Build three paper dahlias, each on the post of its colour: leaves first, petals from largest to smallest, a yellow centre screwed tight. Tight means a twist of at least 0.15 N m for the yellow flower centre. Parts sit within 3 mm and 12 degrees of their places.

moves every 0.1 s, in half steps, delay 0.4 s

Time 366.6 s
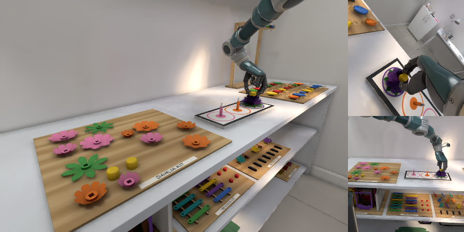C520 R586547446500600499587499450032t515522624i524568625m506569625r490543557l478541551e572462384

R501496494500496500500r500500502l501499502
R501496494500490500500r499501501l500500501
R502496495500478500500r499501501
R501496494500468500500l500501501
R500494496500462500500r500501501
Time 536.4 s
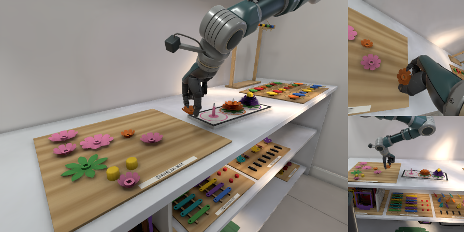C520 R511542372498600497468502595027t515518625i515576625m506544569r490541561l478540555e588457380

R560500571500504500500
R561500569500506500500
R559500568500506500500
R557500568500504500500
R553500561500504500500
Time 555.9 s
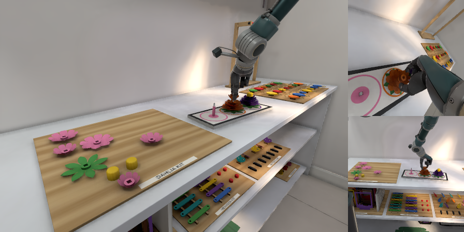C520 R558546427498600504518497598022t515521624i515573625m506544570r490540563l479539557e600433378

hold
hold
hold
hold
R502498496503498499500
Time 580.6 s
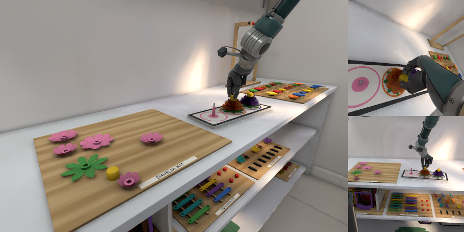C520 R558546428500600500495500600019t515528624i524561626m507563625r490543556l478542551e600430377

R501500498500514500500t502508498
R501500498500524500500
R501500498500532500500
R501500498500538500500
R502500496500538500500
R502500496500538500500
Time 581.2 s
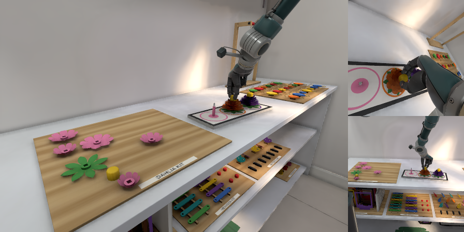C520 R558546428500600500499500600019t515528624i524561625m507563625r490543556l478542551e600431377

R502502496500538500500
R501500498500538500500
R502500496500538500500
R502500496500538500500
R502500496500538500500
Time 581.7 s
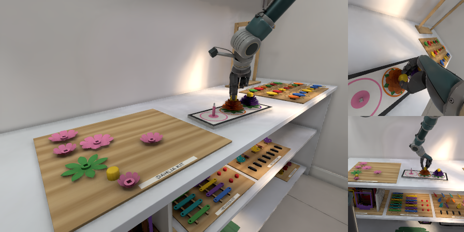C520 R558546428500600500535500594019t515528624i524561625m507563625r490543556l478542551e598436378

R502502496501538498500
R502500496501538498500
R502500496500538500500
R502500496500538500500
R501500498500538500500
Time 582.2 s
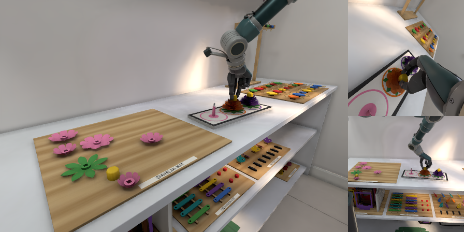C520 R558546428499600500566500575019t516528624i524561625m507563625r490543556l478542551e596443379

R502500496500538500500
R502500496500538500500
R502500496500538500500
R502500496500538500500
R502500496500538500500
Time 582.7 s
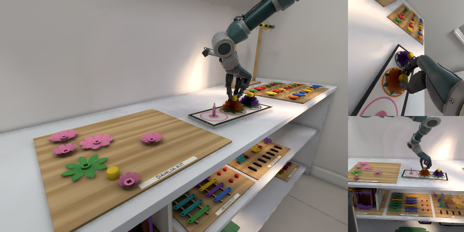C520 R559546428500600500586500551019t516528624i524561625m507563625r490543556l478542551e593448380

R502500496500536500500
R499500497500536500500
R499500497500538500500
R500500496500538500500
R502500496500538500500
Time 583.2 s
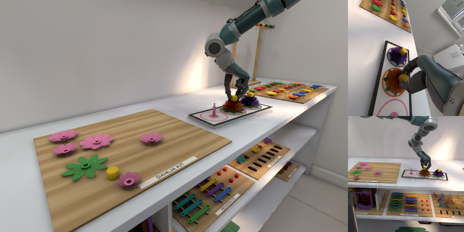C520 R559547428500600500598500518019t516528624i524561625m507563625r490543556l478542551e589453381

R502500496500538500500
R500500496500538500500
R500500496502538501500
R500500496502538501500
R500500496500538500500
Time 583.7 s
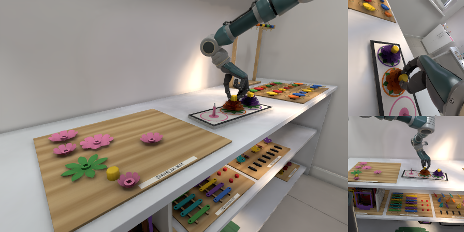C520 R559547428500600500598500480019t516528624i524561625m507563625r490543556l478542551e584459382

R500500496500538500500
R500500496500534500500
R502500496500526500500
R500498496500516500500
hold
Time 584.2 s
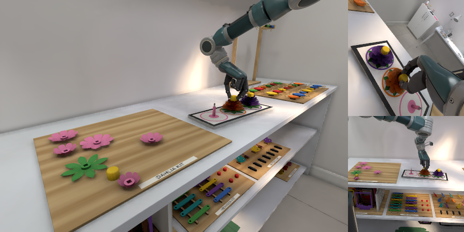C520 R559547427500600500585500447019t516528624i524561625m507563625r490543556l478542551e581463382

R501500498502502501500
hold
hold
Rt501506499i499496499m500498500
Rt500502500i500499500m500499500
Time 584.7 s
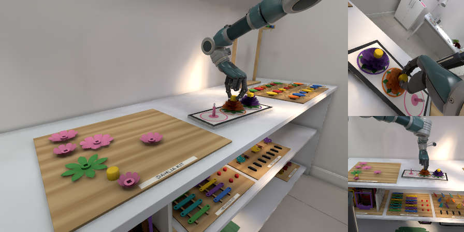C520 R559547427500600500575499433019t516528624i524561625m507563625r490543556l478542551e579464382

Rt500499500i500501500m500501500
Rt500499500i500501500m500501500
Rt500498500i500502500m500502500
Rt500497500i500503500m500503500
Rt500494500i500509500m500507500r500499502l500499501
Rt500496500r500498503l501498503
Rr500497505l501498506
Rr500499506l500499503
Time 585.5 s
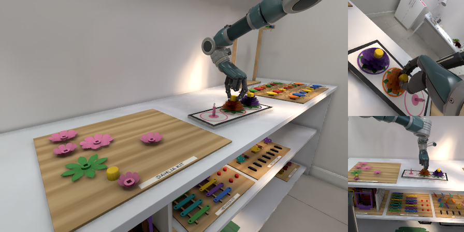C520 R559547427500600500574500433023t515526624i524563626m507565625r490543556l478542551e579464382

hold
Rr500500504l500500502
R500498496500498500500
R500498496500494500500r500500502
R502498496500488500500r500500501l500500502
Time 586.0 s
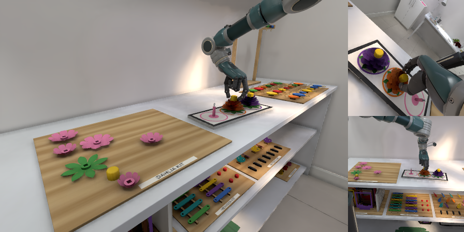C520 R559547427500600500574500433035t515522624i524572626m507572625r490540561l478540556e579464382

R501496498500476500500
R501496498500466500500
R500496496500462500500l501499501
R500498496500462500500
R501498498500462500500
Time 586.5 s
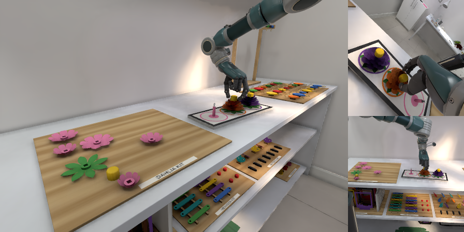C520 R559547427500600500577500437036t515521624i524572626m507572625r490540566l478540558e580464382

R501498498500462500500
R501498498500464500500
R500498496502464501500
R500498496500462500500
R501498498500462500500
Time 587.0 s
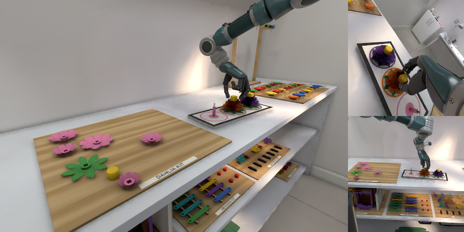C520 R559547427500600500595500469036t515521624i524572626m507572625r490540566l479539560e584460381

R501498498500462500500
R501498498500462500500
R500498496500462500500
R501498498502464501500
R501498498502464501500
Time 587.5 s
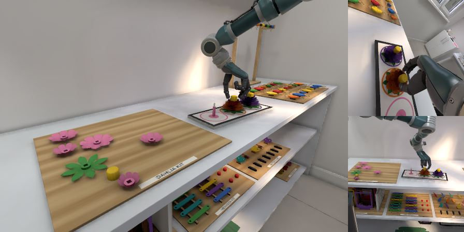C520 R559546427500600500600500504036t515521624i524572626m507572625r490540566l479539560e588455381

R501498498500462500500
R499498497500462500500
R501498498500462500500
R502498496500462500500
R502498496500462500500
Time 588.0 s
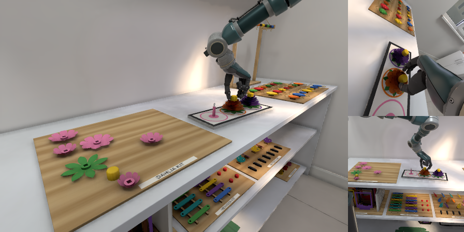C520 R559546428500600500593500538036t515521624i524572626m507572625r490540566l479539560e592450380

R499498497502462501500
R501498498502464501500
R502498496499464502500
R499498497499462502500
R501498498500462500500
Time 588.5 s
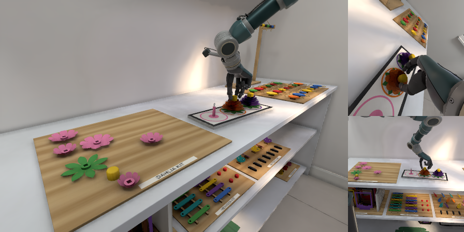C520 R559546428501600500573500568036t515521624i524572626m507572625r490540566l479539560e596443379

R499498497500462500500
R499498497500462500500
R502498496502462501500
R501498498502464501500
R499500497500464500500
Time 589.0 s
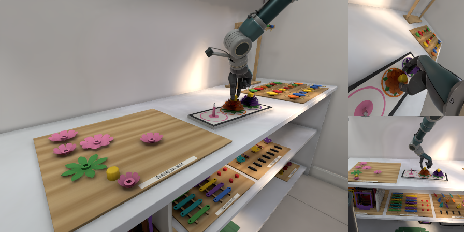C520 R559546428500600500545500589036t515521624i524572626m507572625r490540566l479539560e598437378

R499500497500462500500
R502500496500464500500
R501498498500474500500
R501498498499484502500
hold
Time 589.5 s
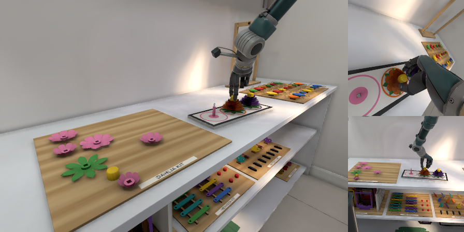C520 R559546428500600500516500599036t515521624i524572626m507572625r490540566l479539560e599432378

hold
R499498497i500498500m500499500
R497498497t500505500i500494500m500495500
R498498495i500494500
Ri500493500m500495500
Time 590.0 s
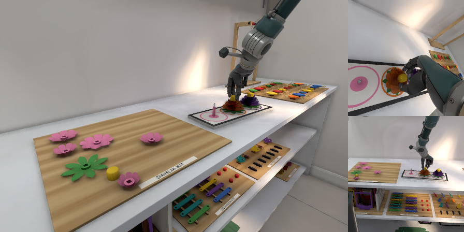C520 R559547428500600499494501600036t515521624i524572626m507572625r490540566l479539560e599429378

R499498497t500504500i500493500m500495500
Rt500504500i500493500m500495500
Rt500504500i499498499m500495500
Rt500501500i499497499m500499500
Rt501506499i499495499m500498499r500500499l500500499
